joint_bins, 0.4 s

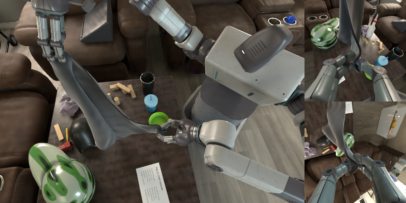R joints -1 141 73 60 116 -100 -21, 722 -384 768, 50 15 -85, 58 67 46, 0, tips 0 -7 146, 12 3 147, -12 5 147. L joints 124 28 -80 100 -83 50 -86, 614 -144 428, 22 -74 -63, -94 -33 6, 0, tips 0 5 146, 12 -8 147, -12 -2 145. Torso joints 20. Camera 810 -32 1060, -38 -30 -87, -62 79 0

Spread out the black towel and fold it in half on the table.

126 129 127 125 124 133 125 0 128 128 128 128 128 128 128 128 128 167 121 136 126 155 190 169 0 128 128 128 128 128 128 128 128 128 128
